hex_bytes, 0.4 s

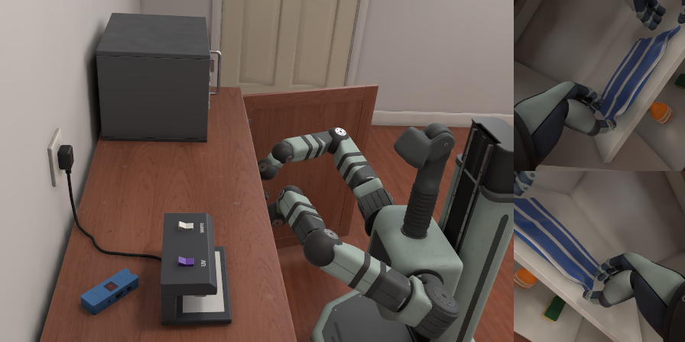R -28 1025 1467, -19 98 -4, -98 -20 -9, 30, tips 13 18 105, 17 61 106, 4 61 105, -11 61 102. L -6 1025 1281, -21 98 3, 97 21 -11, 31, tips 13 -18 105, 17 -61 105, 3 -61 105, -10 -61 102. Camera 1512, 4 51 86, 100 -8 0

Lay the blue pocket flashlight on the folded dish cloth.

86650C687AC1736829A068008008008008008008008008008008008007E5AD35B67C48858A49E2800800800800800800800800800800800800
